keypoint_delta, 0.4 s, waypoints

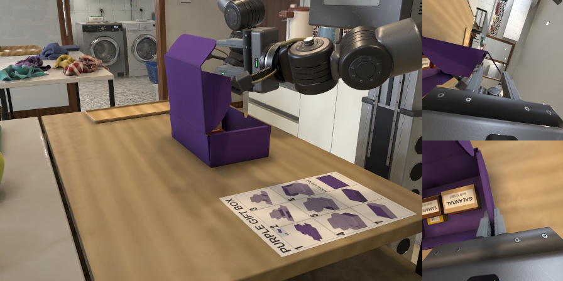R 5 298 1068, -43 88 -21, -44 0 90, 9. L 27 110 814, -66 3 75, -7 -100 -2, 39. Base. Camera 351, 0 33 94, 100 0 0

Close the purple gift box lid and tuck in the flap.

R498507500500502508507502493 L471497473553465536483507492 B500500500
